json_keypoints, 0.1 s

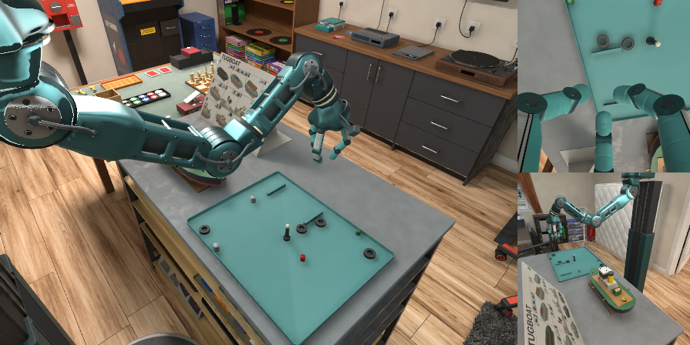R 635 -113 1084, 0 0 -100, -73 69 0, 27, tips 0 -25 153, 18 10 153, -18 10 153. Base. Camera 42 -527 1586, 52 58 -63, 75 -67 0
{"arm": {"points": [635.6, -113.5, 1203.7, 652.6, -129.6, 1083.6, 618.3, -97.2, 1083.7], "thumb": [0.0, -24.8, 153.0], "index": [17.8, 10.3, 152.9], "middle": [-17.6, 10.2, 152.9]}, "base": [0.0, 0.0, 0.000]}

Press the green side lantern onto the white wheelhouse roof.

{"arm": {"points": [653.8, -173.9, 1207.6, 665.7, -188.8, 1087.7, 642.4, -159.4, 1087.6], "thumb": [0.0, -22.2, 152.0], "index": [13.6, 7.7, 151.3], "middle": [-13.6, 7.8, 151.3]}}
